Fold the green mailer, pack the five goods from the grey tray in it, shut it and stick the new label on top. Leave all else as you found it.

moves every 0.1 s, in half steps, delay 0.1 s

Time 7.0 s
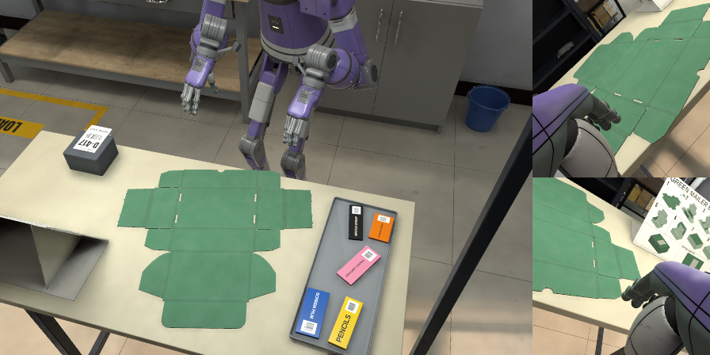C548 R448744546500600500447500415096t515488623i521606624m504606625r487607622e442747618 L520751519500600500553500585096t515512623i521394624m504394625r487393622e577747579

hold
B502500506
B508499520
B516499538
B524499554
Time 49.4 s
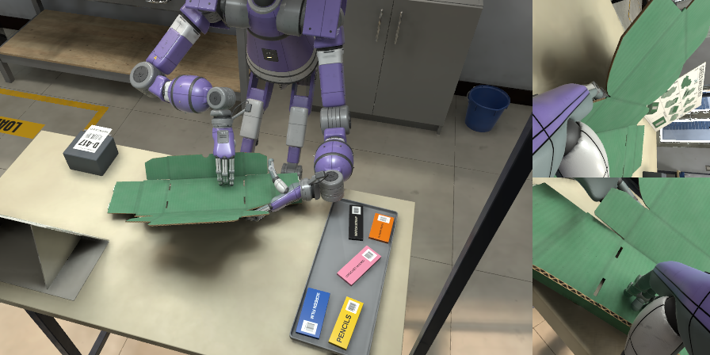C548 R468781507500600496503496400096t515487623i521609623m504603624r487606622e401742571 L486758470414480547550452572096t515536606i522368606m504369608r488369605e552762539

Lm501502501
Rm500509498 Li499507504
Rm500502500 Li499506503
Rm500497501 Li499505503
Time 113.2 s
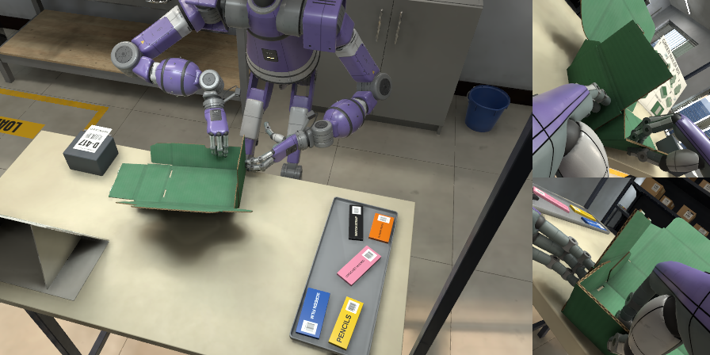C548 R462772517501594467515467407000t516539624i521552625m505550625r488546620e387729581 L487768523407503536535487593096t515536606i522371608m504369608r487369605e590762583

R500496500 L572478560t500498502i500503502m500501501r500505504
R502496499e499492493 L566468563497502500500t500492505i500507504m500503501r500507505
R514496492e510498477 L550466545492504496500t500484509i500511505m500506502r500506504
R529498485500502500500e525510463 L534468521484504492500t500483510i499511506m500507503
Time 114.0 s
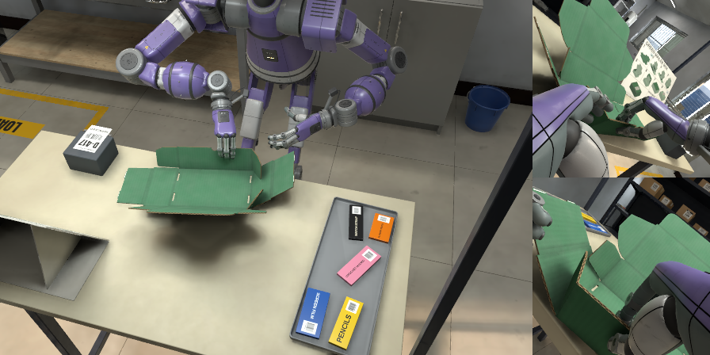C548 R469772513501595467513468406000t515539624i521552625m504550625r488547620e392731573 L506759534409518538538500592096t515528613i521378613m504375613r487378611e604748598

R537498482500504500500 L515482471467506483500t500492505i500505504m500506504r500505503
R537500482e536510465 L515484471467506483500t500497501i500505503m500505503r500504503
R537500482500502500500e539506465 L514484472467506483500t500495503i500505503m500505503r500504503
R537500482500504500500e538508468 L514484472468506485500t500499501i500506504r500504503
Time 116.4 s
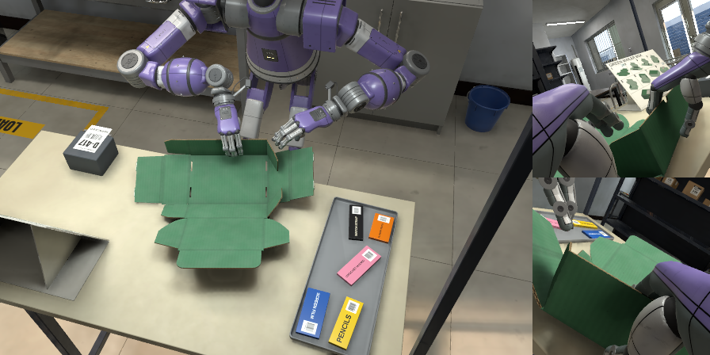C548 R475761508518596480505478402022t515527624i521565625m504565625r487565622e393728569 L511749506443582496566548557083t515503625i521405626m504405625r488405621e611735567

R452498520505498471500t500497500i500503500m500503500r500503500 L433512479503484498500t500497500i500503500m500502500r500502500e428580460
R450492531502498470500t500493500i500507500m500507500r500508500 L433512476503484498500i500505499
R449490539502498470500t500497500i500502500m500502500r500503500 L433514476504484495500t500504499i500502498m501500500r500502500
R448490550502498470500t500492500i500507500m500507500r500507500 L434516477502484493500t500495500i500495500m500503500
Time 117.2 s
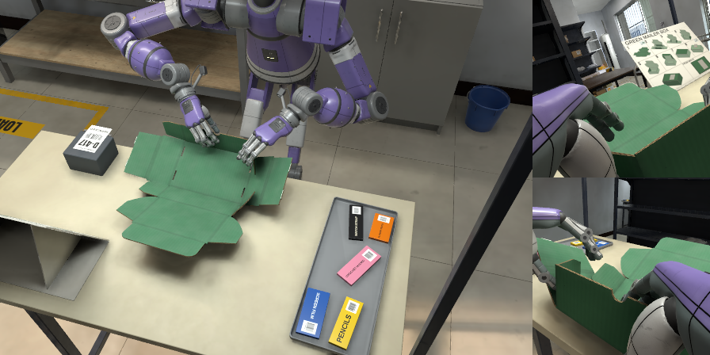C548 R456758523556582486500483401048t515514624i521578625m504577625r487578622e376716607 L484755497451586487554541574065t515489625i521406627m504413625r488410621e579761551

R464504548503498478500t500489500i500510500m500511500r500511500 L460504501500484490500t500506500i500506499m500498500
R471504540502498480500t500484500i500514500m500515500r500516500 L470502503501486492500
R480502523501500489500t500487500i500512500m500514500r500513500 L481500502
Rt500493500 L493500501499496498500t500503499
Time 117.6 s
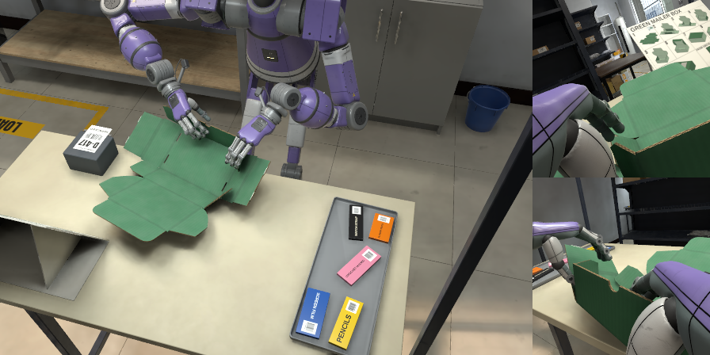C548 R448758534569571487498484401073t515502625i521591625m504590625r487591622e375705623 L475756496459590482547537580067t515493625i521411626m504412625r488411621e563765548

hold
R503502500
Re502504503
Re502510506
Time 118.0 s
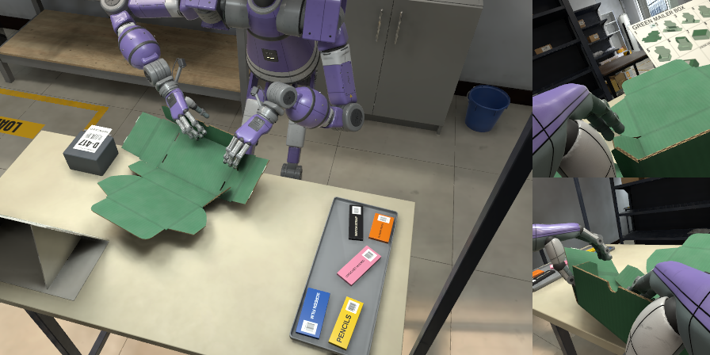C548 R447758535570570487498484401088t515495625i521598625m504598625r487598622e375705624 L474756496460590481546537580070t515496624i521411626m504411625r488411621e562766548

Lt500499500
Re502510506
R499498498
Re503512508
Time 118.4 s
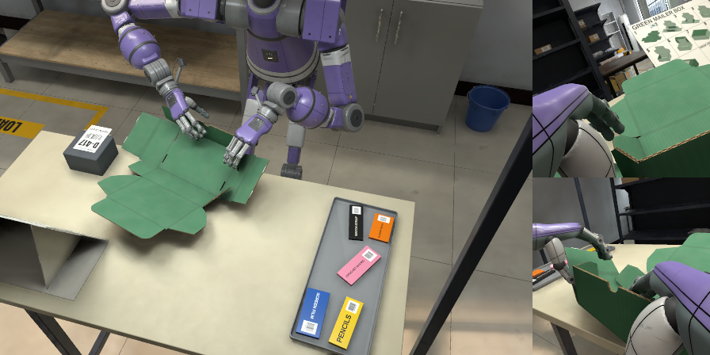C548 R447758535570570487498484401088t515495625i521598625m504598625r487598622e375706625 L474756496460590481546538580070t515496624i521411626m504411625r488411621e562766548

hold
Re503514508
Re505518509
Re506522511
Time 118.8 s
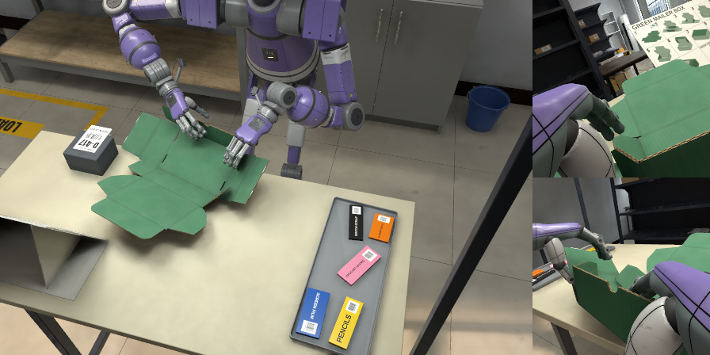C548 R447759535570570487498484401088t515495625i521598625m504598625r487598622e376710627 L474756496460590481546537580069t515495624i521411626m504411625r488411621e562766549

Re507524512
Re508532514
Re513540517
R500500500499500498500t500499500i500501500m500501500r500502500e519552521 Li500501500
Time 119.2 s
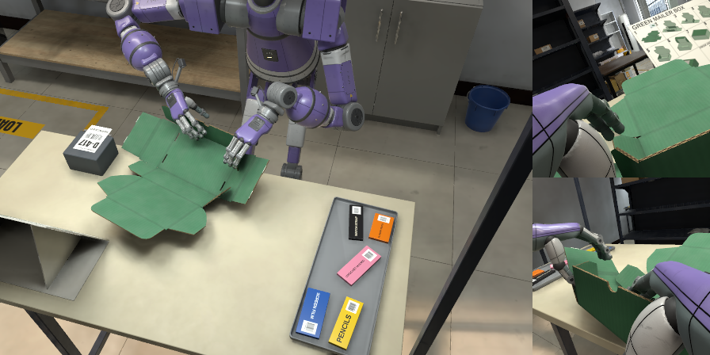C548 R447758535570570487498484401088t515495625i521598625m504598625r487598622e377714629 L474756496460590481546537580069t515495624i521411626m504411625r488411621e562766548

R490504513501500492500t500498500e517534532 L491500505500496497500
R475514532504500482500i500501500e526528556 L479502512501488492500
R461522541506500475500t500498500i500502500m500502500r500503500e545548571 L469498519500482487500t501497501m500501500r500501500
R455528537506500472500e559572566 L471500525499480486500t501498501i500501500
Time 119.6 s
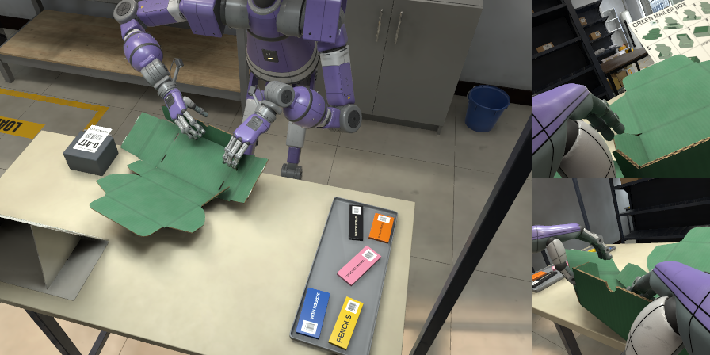C548 R444760539576564488497486401091t515493624i521600625m504599625r487600622e384724640 L472756498464591480543536583069t514495624i521412626m504411625r488411621e555767548

R457532526505498471500t500498500i500503500m500504500r500503499e556576543 L476502531496480485500t501497500i501500500r500502500
R459534512505498471500e545566516 L481504535496480485500t500492500i500503500m500502500
R459534499505496471500t500497499i500502499m500503500r500503500e532556493 L484506538495480486500t501485499i500507500m500504500r500502500
R461538492505496471500e524552476 L489510541496480488500t501477497i500513499m500507499
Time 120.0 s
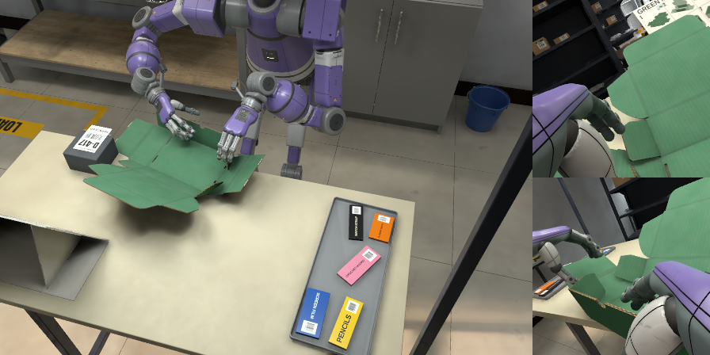C548 R437765544586550491495490401096t515491624i521603625m504603625r487603621e392735645 L468757503475593474536534587064t515491624i521412626m504412625r488412621e546768549

R460542488505496471500t500497499i500503499m500503500r500503500e519552465 L492512545497480487500t500505500i500501500m500501500r500502500
R460542481502496470500e516550455 L494512548496480485500t500513501i500496500m500499500
R468532482501496479500t500499500e511536459 L494510538496484488500t500515501
R480518488501498489500
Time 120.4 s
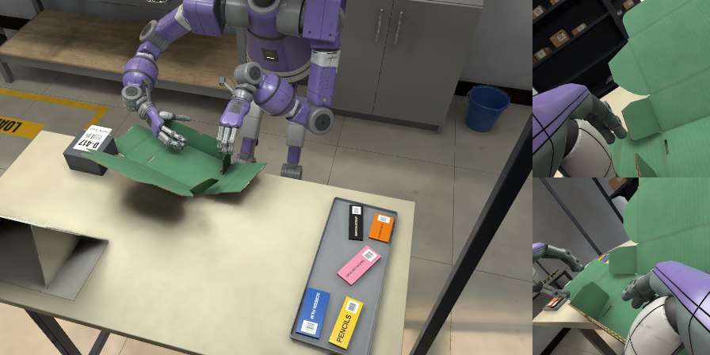C548 R429772542595531495496494400096t517488623i522606624m503606626r487606622e397746639 L467759512488594468526534591054t515486624i521418625m504416625r488414621e537770552

Rt498500500 Lt500501500
Rt497501500
hold
Rt496501500
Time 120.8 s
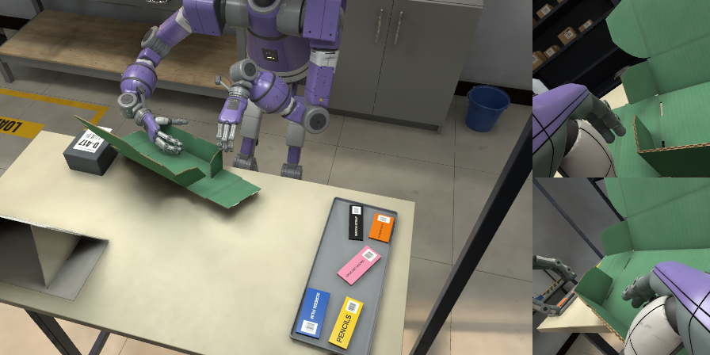C548 R427774540596526495496495400096t517487623i522606624m503606626r487607621e398748636 L467760514491594467523534591061t515491625i521416625m504415625r488415621e535770554

L500500500
Rt497501500
hold
hold
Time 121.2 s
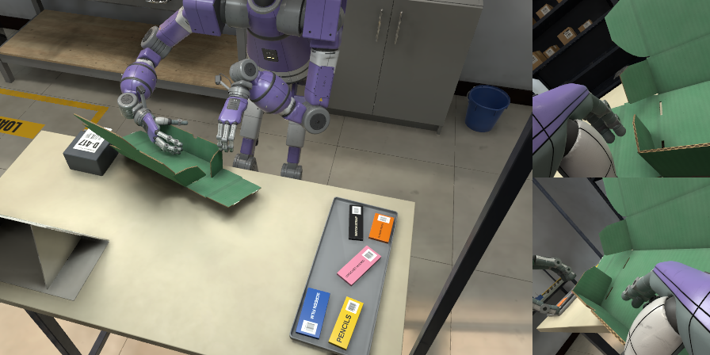C548 R427774540596526495497495400096t515488623i522606624m503606626r487607621e398748636 L467759514491594467523534591061t515491625i521416625m504415625r488415621e535770554

hold
hold
hold
hold
hold
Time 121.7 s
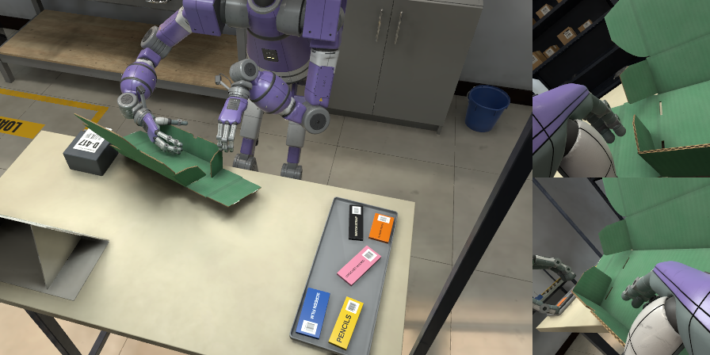C548 R427774540596526495497495400096t515488623i522606624m503606626r487607621e397748636 L467759514491594467524534591061t515491625i521416625m504415625r488415621e535770554

Rt498501500
hold
R500500500t498501500
R500492497t499501500
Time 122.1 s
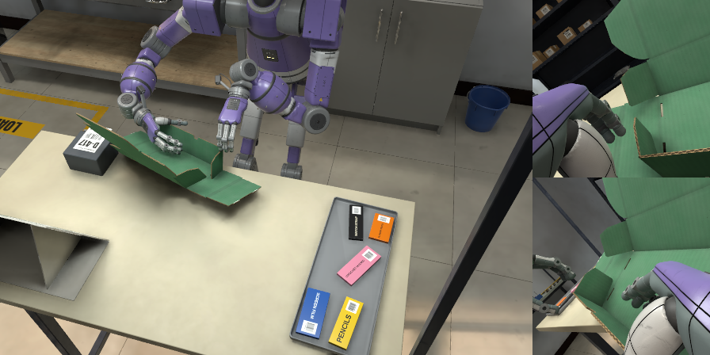C548 R427774540596526495497495400096t514489623i522606624m503606626r487607621e397748636 L467760514491594467524534591061t515491625i521416625m504415625r488415621e535770554

R500482497t499501500
R501476494t500501500
R502476496t500502500
R501478494t500502500
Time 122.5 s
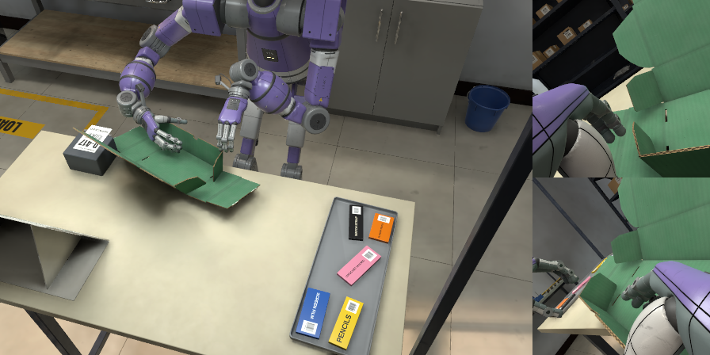C548 R427770540596526496497495400096t514490623i522606624m503606626r487607621e396747636 L466760514491594467524534591061t515491625i521416625m504415625r488415621e535770554

R499478496t500502500
R502478496t500501500
R503476498t501497500
R502476496t501496500
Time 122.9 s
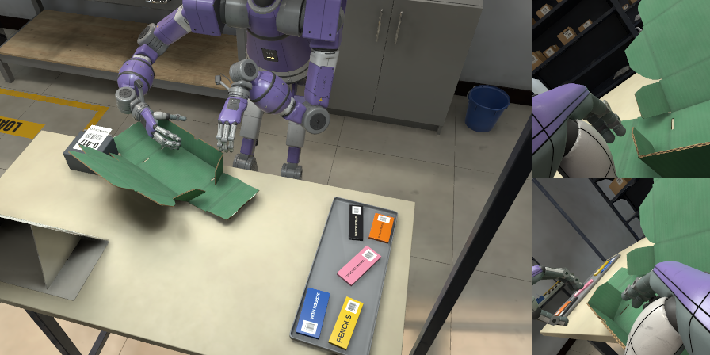C548 R427766539596526496497495400096t514492623i522606624m503606626r487607621e395745636 L466760514491594467524534591061t515491625i521416625m504415625r488415621e535770554

R502478496
R500484497t500498500
hold
hold
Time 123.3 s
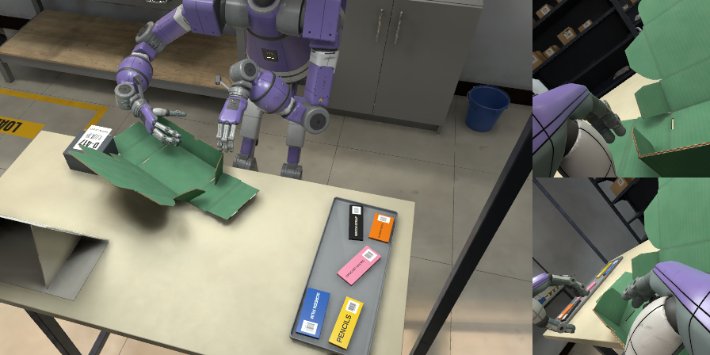C548 R428762538596526496497495400096t515488623i522606624m503606626r487607621e394744636 L466760514491594467524534591061t515491625i521416625m504415625r488415621e535770554

hold
R500486500 L479492509t500498500i500502500m500502500r500502500
R500472500 L461484518500502500500t500496500m500501500r500503500
R497466502 L458486520503512498500t501486499i500508500m500504500
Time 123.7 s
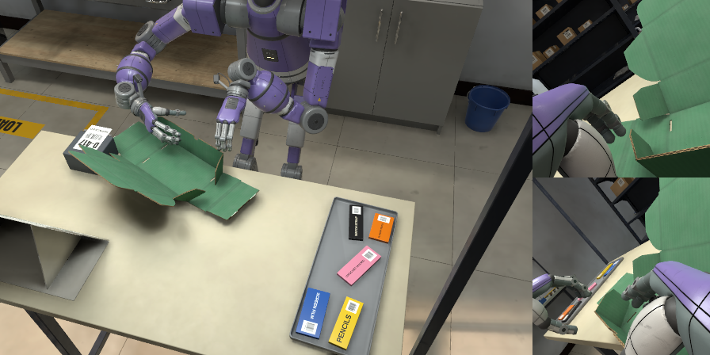C548 R428760538596526496497495400096t515487623i522606624m503606626r487607621e394743637 L464758515491594467524534591059t515490625i521417625m504416625r488416621e534769554

R492470506 L467494516506522495500t500499500i500501500m500501500
R488476514 L474500512508528497500t500491499i500506500m500505500
R483484521 L477502513509530495500t499505500i500498500m500501500r500501500
R480488523e498484517 L475502514509532495500i500499500
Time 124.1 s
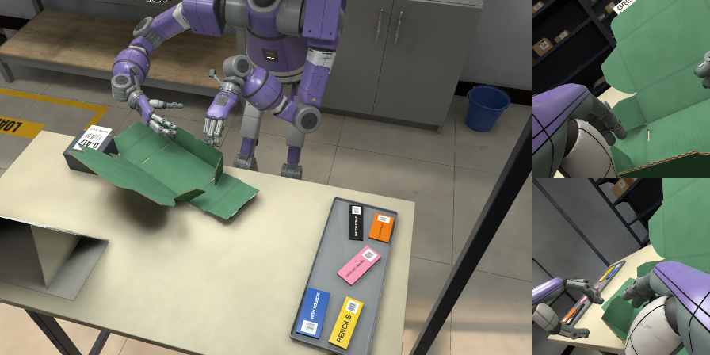C548 R425754541596526496497495400096t515487623i522606624m503606625r487607621e392740639 L456758519489596474541528587046t515482624i521422625m504420625r488418621e528768553

R477488523 L475502514509532495500
R477488523 L477504513510532497500t500502500
R478488524 L479504512509532495500t500499500i500501500r500502500
R487494515 L479506509509528495500m500501500
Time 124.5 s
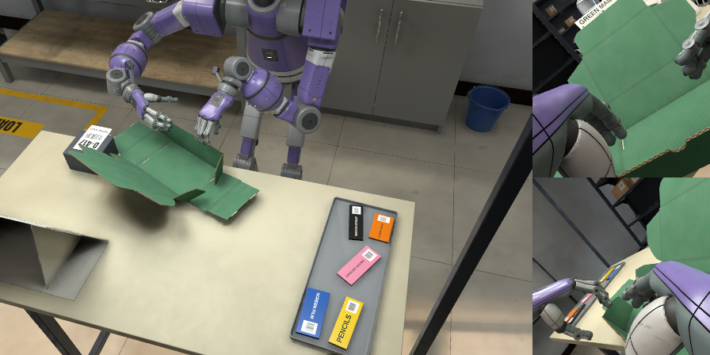C548 R421752546596526496497495400096t515487623i522606624m503606625r487607621e392737643 L451758522488598483561521576052t515487624i521420625m504419625r488419621e528767551

R495498506 L481512508508522497500t500497500i500502500m500503500r500502500
L484524502506514498500t500496500i500502500m500501500r500502500
L490534500t501490499i500506499m500503499r500504500
L493538501t500499500i500501500m500501500e518508507
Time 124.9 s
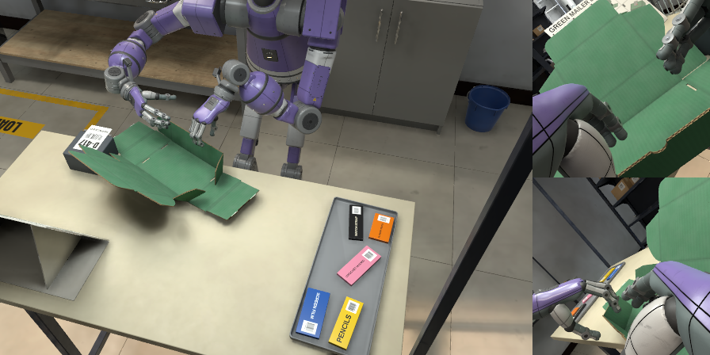C548 R420751547596526496497495400096t515487623i522606624m503606625r487607621e393737644 L448762523488599488569517570047t515484624i521422625m504421625r488421621e528767550

L493540501t500492499i500505500m500504500r500504500
L493538498t500501500i500501500m500501500r500502500
L494536499t500498500i500502500
L497524500t500503500m500502500
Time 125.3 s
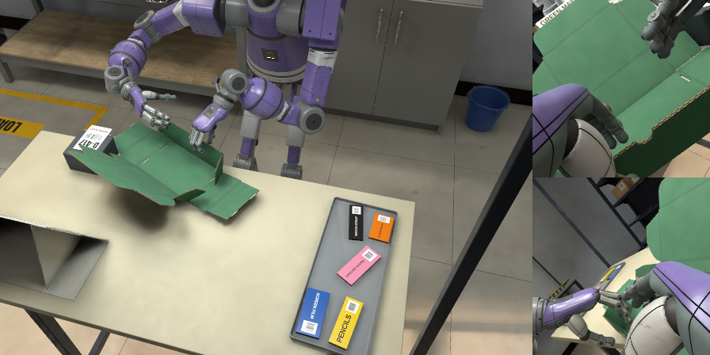C548 R420751547596526496497495400096t515487623i522606624m503606625r487607621e392737644 L447770523488599488569517570038t515478624i521426625m504424625r488425621e531768552

hold
Lt500502500
hold
Lt500498500i500502500m500502500r499502500
L499498498t500496500i500505500m500504500r499505500
Lm500504500r500505500
L499498498i500505500m500504500r500505500
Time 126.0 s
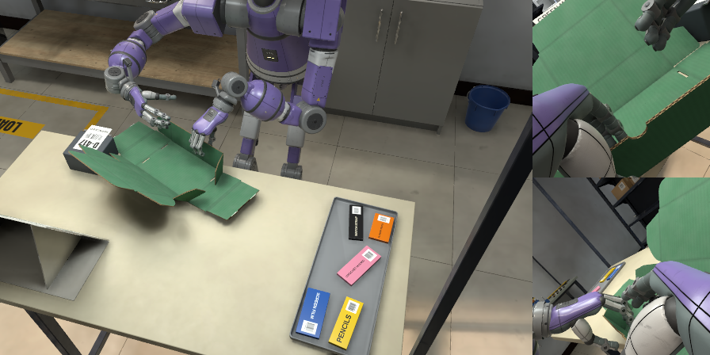C548 R420751547596526496497495400096t515487623i522606624m503606625r487607621e392737644 L447772523488599488569517570036t515479624i521429625m504428625r487427621e532769553

Lt500497500i500505500m500504500r500505500
Li500505500m500504500r500505500
Lt500497500i500505500m500504500r500505500
Lt500497500i500505500m500504500r500505500
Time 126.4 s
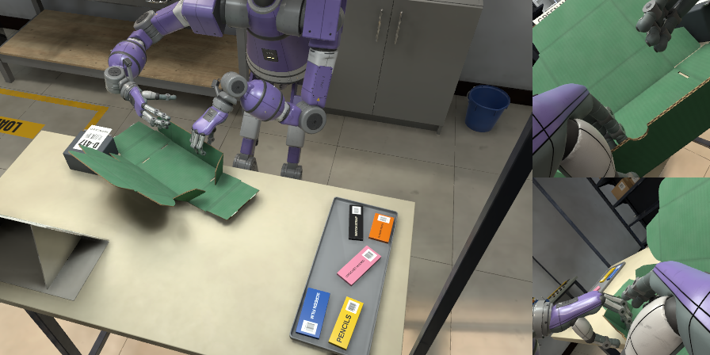C548 R420751547596526496497495400096t515487623i522606624m503606625r487607621e392737644 L446771523488599488569517570026t515475624i521435625m504433625r487434621e532769553

L502500499i500505500m500504500r500505500
R512504506500506500500 L519500492t500497500i500505500m500504500r500505500
R527506515500512500500 L542500485500498500500t500497500i500505500m500504500r500505500
R536508520500516500500 L557500482t500497500i500505500m500504500r500505500e557498482
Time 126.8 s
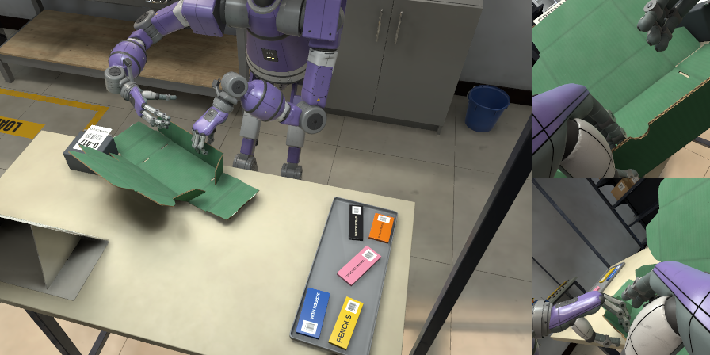C548 R421752547596526494496495400096t515487623i522606624m503606625r487607621e393737645 L448771522488599488569517570018t515472624i521441625m504438625r487440622e533769553

R536508520500516500500 L558500480t500496500i500506499m500504500r500505500e567490469
R535508519500516500500 L557500479500498500500t500496500i500500499m500504500r500505500e563490474
R533508520500518500500 L556500477t500496500m500505500r500505500e557494489
R533508520500518500500 L553500474502494499500t500496500i500498500m500505500r500503500e548496496
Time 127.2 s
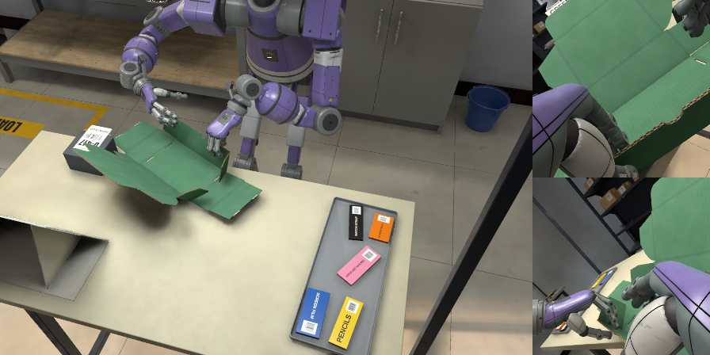C548 R429753551595526482483495402096t515487623i522606624m503606625r487607621e403738657 L461771517488598488568517571008t516467624i521445625m504444625r487447622e548768548

R535508519499516498500 L548500468502492499500t499496500i500498500m500505500e536494495
R535508519499516498500 L545500463503488498500t499496500e529494492
R533508520500516500500 L545500460505486496500t500496499i500501500m500501500r500502499
R534508521500518500500 L544500459505486496500t502483494i499509497m500503498r501504498
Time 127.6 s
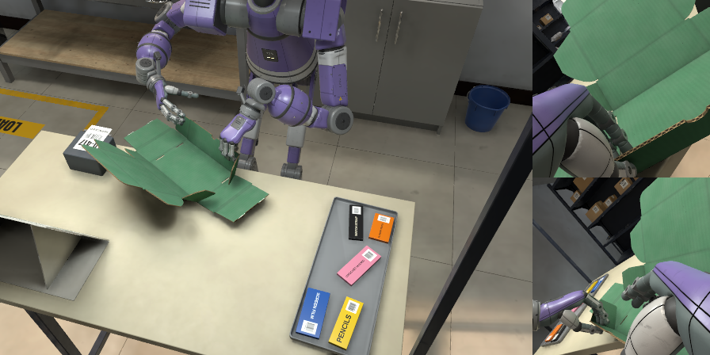C548 R435755554592526472472495404096t515487623i522606624m503606625r487607621e409738663 L469771512489599488565516575005t515465625i521443625m504448625r487448622e554767547

R533508517500516500500 L541500461505486496500t504471487i499516494m500507496r501506497
R521504511500510500500 L528500474t505468485i499515493m501508495
L511500489i499513494m501511494
R501500502 L500500497499498498500t503474488m501509496r501502499
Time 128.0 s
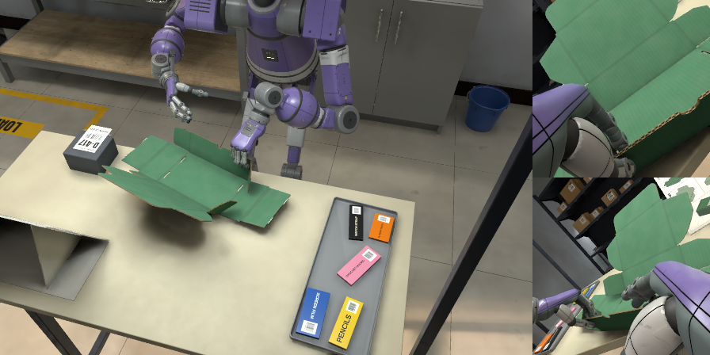C548 R441756557589526462462495408096t515487623i522606624m503606625r487607621e418737670 L477771505492599491558512580000t516461623i520448623m504449625r487451621e557765546

R500500500 Lt501482492i502512495m500507497r500500501
Lt502478490i503513494
Lt502481492i502512495m501506497
Lt500492497i498505498m501502499r500500499
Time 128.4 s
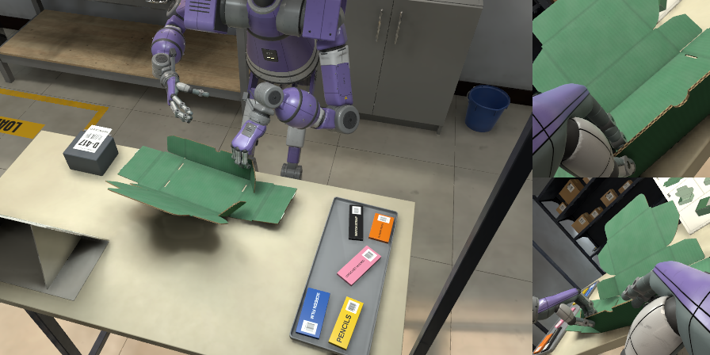C548 R441756557589526462462495408096t515487623i522606624m503606625r487607621e418737670 L478771504493599490558512581000t516461623i520448624m504450625r488451621e557765546

Lt499500500i497500500m500499500
Lt499501500i498499500r500499499
Lt500501500i499498500m500498500r500497500
Lt500502500i499498500m500497500r500496500
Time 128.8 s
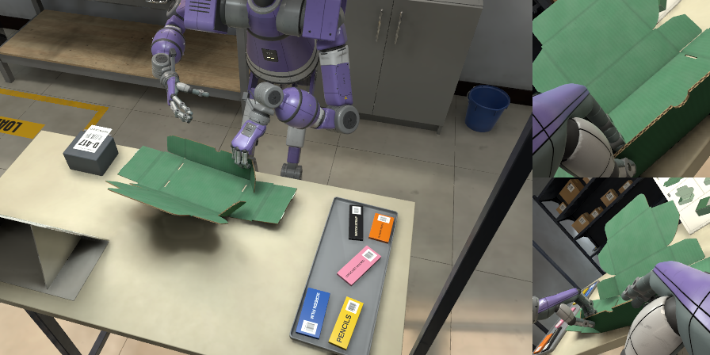C548 R441756557589526462462495408096t515487623i522606624m503606625r487607621e418737670 L478771504493599490558512581000t516463624i517447624m504448625r488451620e557765546

Lt500505500i499494500m500493500r500493501
Lt499511500i500487501m500491500r500489500
Lt499511500i501487501m500486501r500485501
Li503491501m500489500r500487501
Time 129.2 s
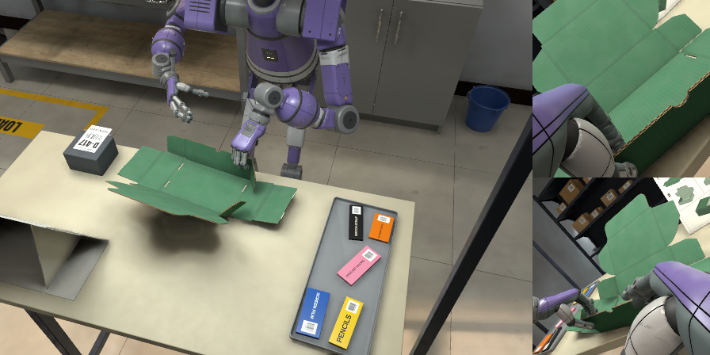C548 R441756557589526462462495408096t515487623i522606624m503606625r487607621e418737670 L478771504493599490558512581017t515471624i517437624m504439625r488441620e557765546

hold
Lt500501501i503499501
Li502499500
Lr500499500
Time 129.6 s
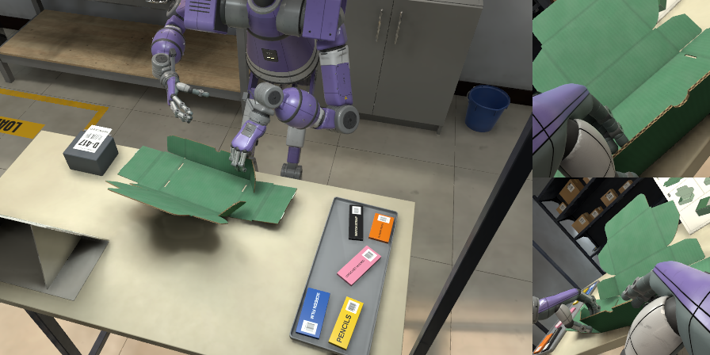C548 R441756557589526462462495408096t515487623i522606624m503606625r487607621e418737670 L478771504493599490558512581030t515476624i520431626m504431625r488431621e557765546

hold
hold
L481502508502498499500
L461502518502494499500
L449502522502492499500
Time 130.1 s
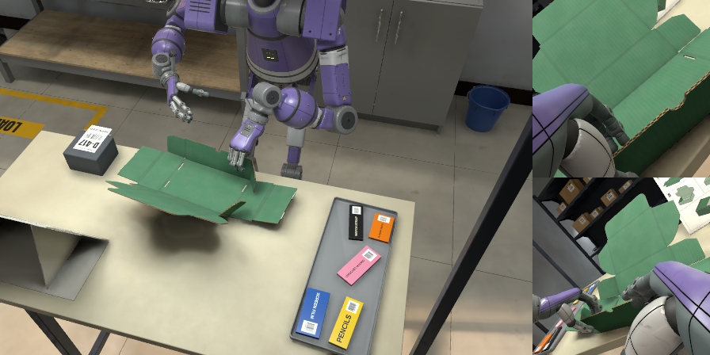C548 R441756557589526462462495408096t515487623i522606624m503606625r487607621e418737670 L474771506493599491556511582030t515476625i521431625m504431625r488430621e553766546

L449502522502494499500
L450502524502494499500e453494488
L452500522502494499500e460486478
L453500521502492499500e455488484
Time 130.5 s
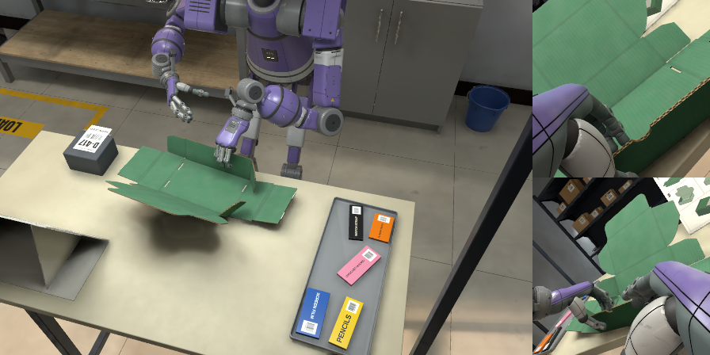C548 R441756557589526462462495408096t515487623i522606624m503606625r487607621e418737670 L464772511495600492552510585030t515476625i521431625m504431625r488430621e543765544

L455500520502494499500
L470500513502496499500
L489500506
hold
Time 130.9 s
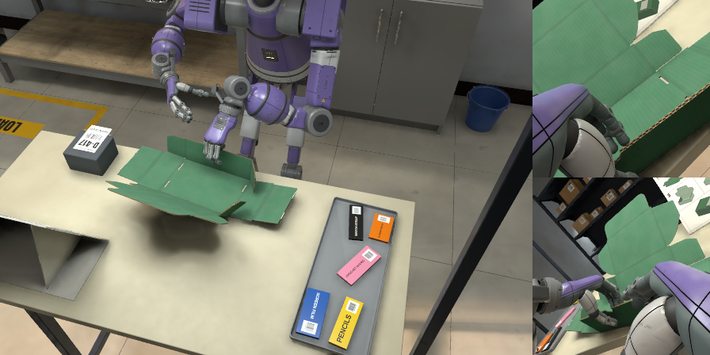C548 R441756557589526462462495408096t515487623i522606624m503606625r487607621e418737670 L457772513496600493549508587030t515476625i521431625m504431625r488430621e536765544

hold
Lt500493499i500504500m500504500r500505500
hold
Li500504500m500504500r500505500
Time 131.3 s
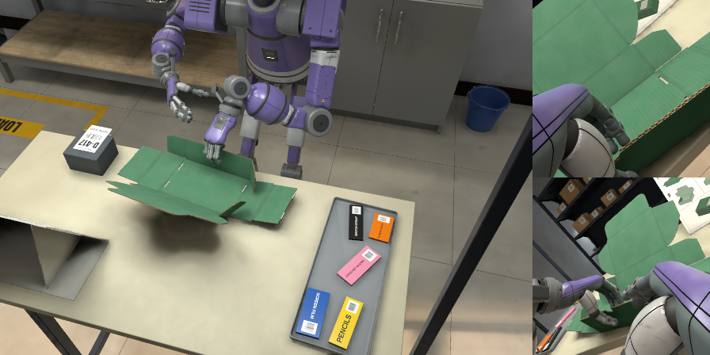C548 R441756557589526462462495408096t515487623i522606624m503606625r487607621e418737670 L457772514496600493549508587025t515473624i521432625m504433625r488432621e536765544

Lt500497500i500504500m500504500r500505500
Lt500498500i500504500m500504500r500505500
Lt500498500i500504500m500504500r500505500
Lt500497500i500504500m500504500r500505500
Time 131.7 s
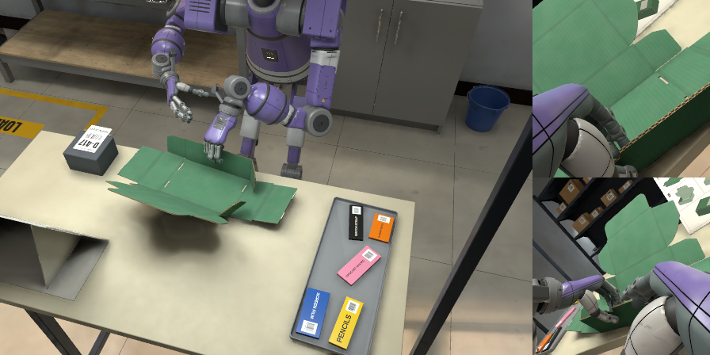C548 R441756557589526462462495408096t515487623i522606624m503606625r487607621e418737670 L457772513496600493549508587016t515468624i521437625m504438625r488439622e536765544

Lt500497500i500504500m500504500r500505500
Lt500497500i500504500m500504500r500505500
Lt500497500i500504500m500504500r500505500
Lt500497500i500505500m500504500r500505500
